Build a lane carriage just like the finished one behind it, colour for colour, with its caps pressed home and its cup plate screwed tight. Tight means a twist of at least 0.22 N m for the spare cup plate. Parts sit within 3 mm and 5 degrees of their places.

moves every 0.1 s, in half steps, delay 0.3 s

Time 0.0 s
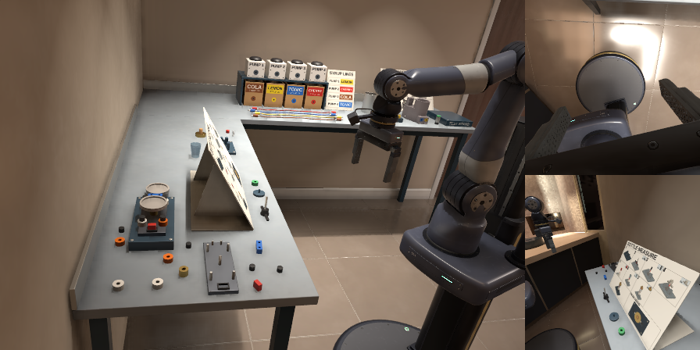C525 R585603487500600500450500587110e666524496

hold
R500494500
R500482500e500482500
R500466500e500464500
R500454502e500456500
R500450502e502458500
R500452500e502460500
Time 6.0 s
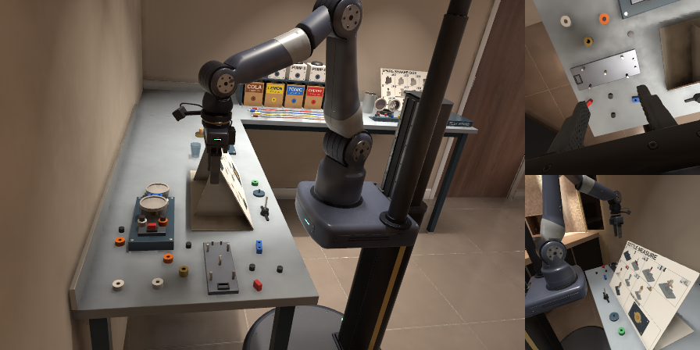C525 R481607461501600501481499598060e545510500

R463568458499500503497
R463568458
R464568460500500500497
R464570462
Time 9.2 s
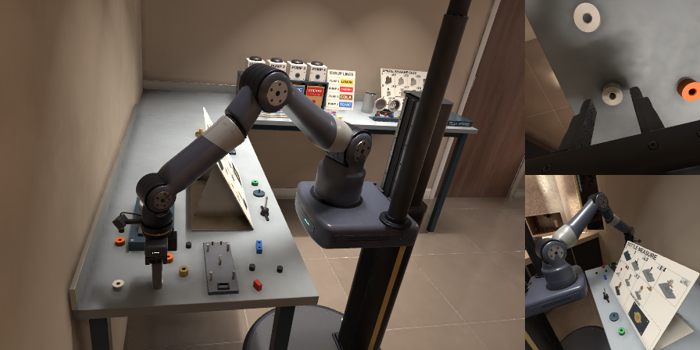C525 R454663436500600500481500598044e508551472

R501508502
R501504502
hold
hold
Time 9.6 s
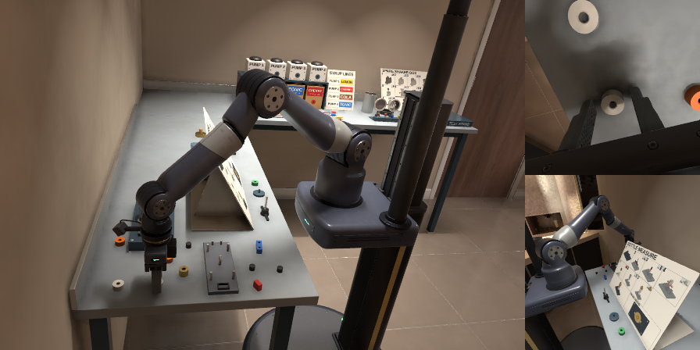C525 R454669436500600500481500598044e506554471

R503498503500500500474
hold
hold
hold
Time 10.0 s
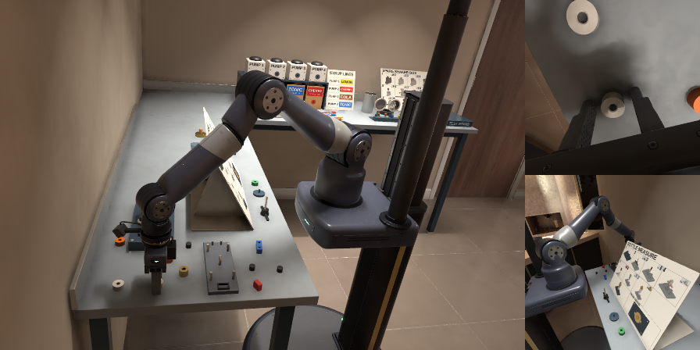C525 R454669436501600500481500598044e506554471

hold
hold
hold
R501498502500500500490
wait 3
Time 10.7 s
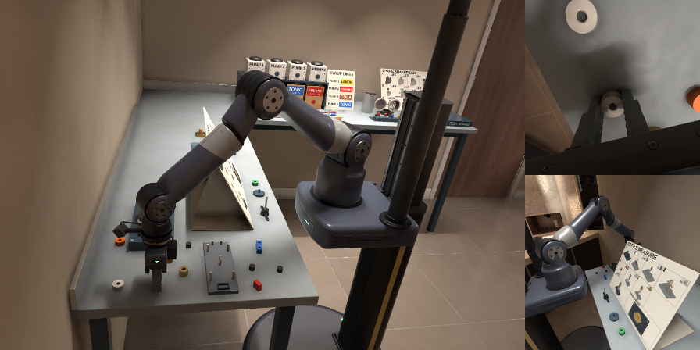C525 R454669436501600500481500598025e506554471

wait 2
R501492502
R501484502
R501472502
R503462501
R503448503
R508438504
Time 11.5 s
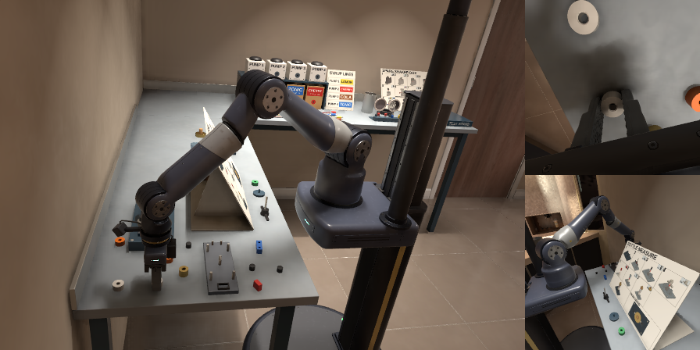C525 R454668436501600500481500598025e506553472

R528442507501500502500
R551452511
R568472515
R575490519
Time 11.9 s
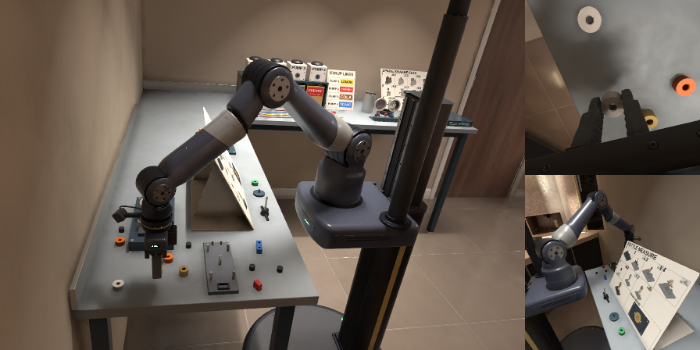C525 R454658436500600500481500598025e510547474

R579498517
R579498517
R572504516
R561512514
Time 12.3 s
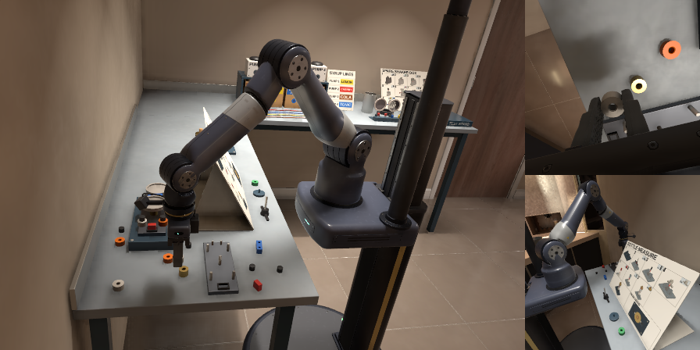C525 R468651438499600500481500598025e518535476

R538524509
R518530504
R505526502
R501516504
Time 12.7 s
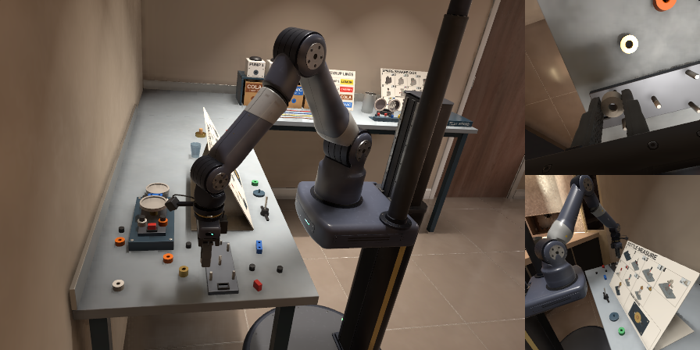C525 R483653441500600500481500598025e525529476

R501506502498500501500
hold
hold
hold
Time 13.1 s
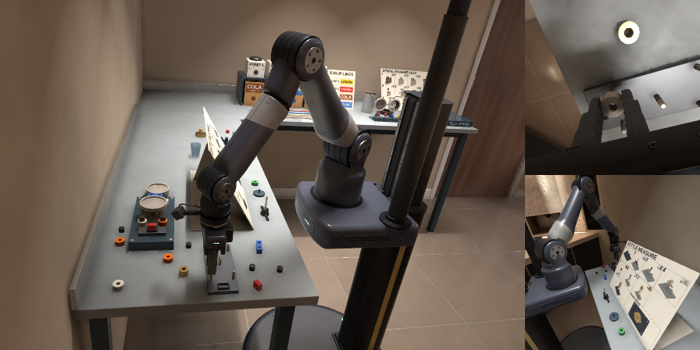C525 R485658442500600500481500598025e524531474

hold
R501502502
R501504502
R501506502
R501506502
R501508504
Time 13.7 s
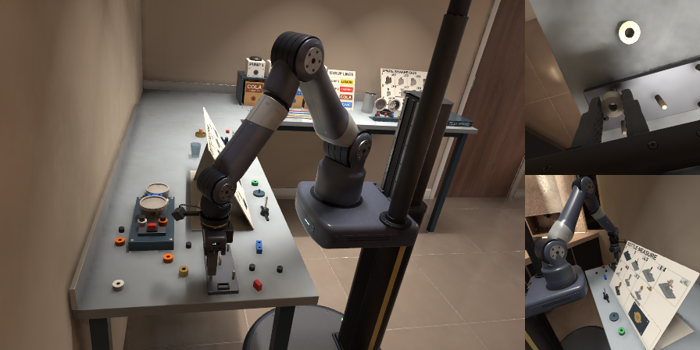C525 R486659442500600500481500598025e524532474

R501508504
R501506502
R501506502
R501506502
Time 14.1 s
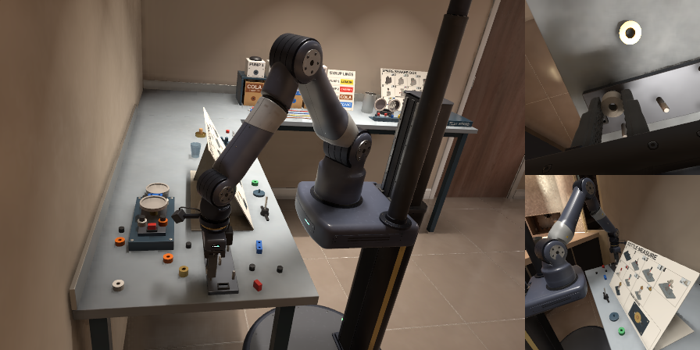C525 R486660442500600500481500598025e523533474

R501506502
R501508502
R501508502
R501506502
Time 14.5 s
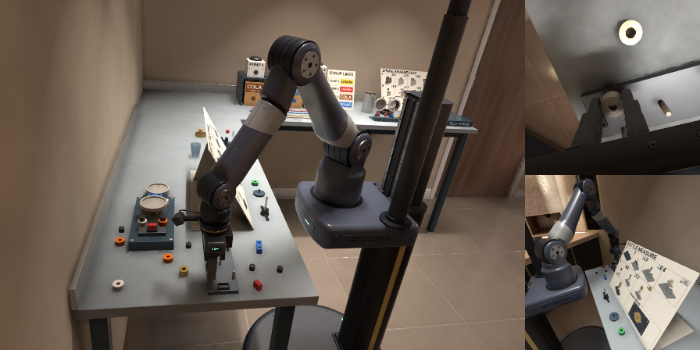C525 R486662442500600500481500598025e522534473

R501506502
R501506502
R501506502
R501506502
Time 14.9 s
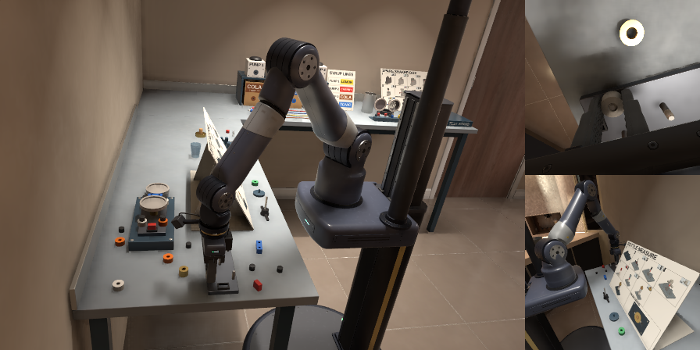C525 R485664442500600500481500598025e521535472

R501506502
R501504502
hold
hold
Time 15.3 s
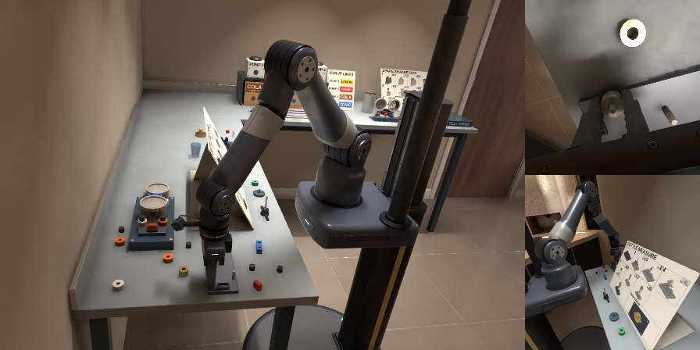C525 R485666442500600500481500598025e521536472

R501498502
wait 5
R500498504500500500517
hold
hold
hold
hold
